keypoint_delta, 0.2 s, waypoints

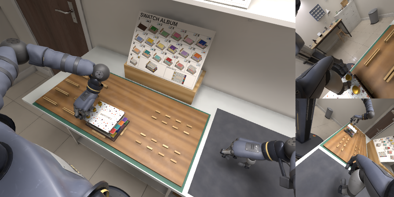R 349 633 233, 0 100 0, -88 0 48, 17, tips 17 24 107, 17 69 107, 6 43 74, -10 40 66, -21 39 60. L -267 647 459, -2 100 -3, 70 4 71, 30, tips 16 -23 124, 24 -68 125, 5 -67 125, -10 -41 60, -22 -40 55. Base. Camera 748, 3 76 65, 100 -3 0

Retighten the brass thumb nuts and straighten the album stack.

R500500500505500498497500502t500499500i500500500m500500499r500500499l500500499 L500493500503500503497500497t500499501i500500500m501498500r500501506l501500504 B500500500
